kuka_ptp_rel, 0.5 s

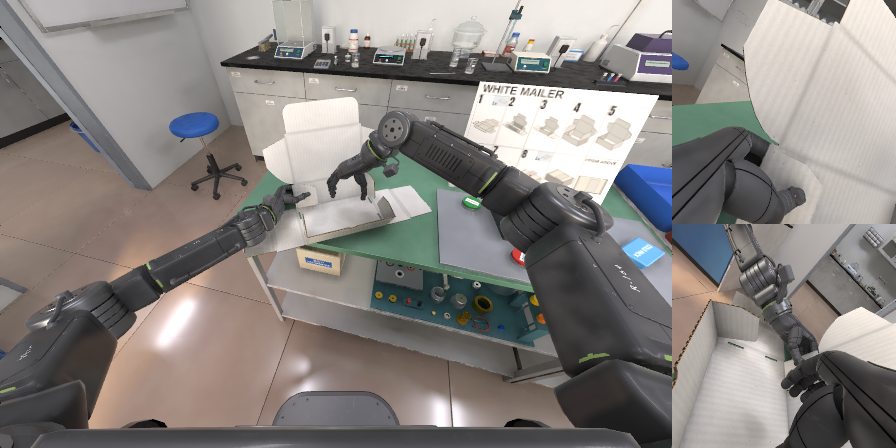R joints 81 26 -74 76 99 -68 -35, 580 -31 884, 0 -1 -100, 18 98 -1, 66, tips 13 0 104, 17 78 105, 3 79 106, -11 79 102, -23 79 90. L joints 46 42 -64 95 -8 -20 148, 636 88 839, 40 -88 -26, -91 -41 -2, 1, tips 18 -33 103, 21 -49 105, 4 -43 104, -10 -40 100, -23 -44 91. Torso joints 603. Base. Head 0 48. Camera 133 1 1271, 67 0 -75, 0 -100 0

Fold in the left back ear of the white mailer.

R: PTP_REL {A1 2.59, A2 6.62, A3 -3.80, A4 16.47, A5 -13.84, A6 4.78, A7 31.87}
R: GRIP(65.8)
L: GRIP(0.0)
L: SET_thumb({thumb_x -0.3, thumb_y -0.8, thumb_z -1.1})
L: SET_index({index_x 0.5, index_y -1.8, index_z 0.9})
L: SET_ring({ring_x -0.3, ring_y 1.1, ring_z -0.1})
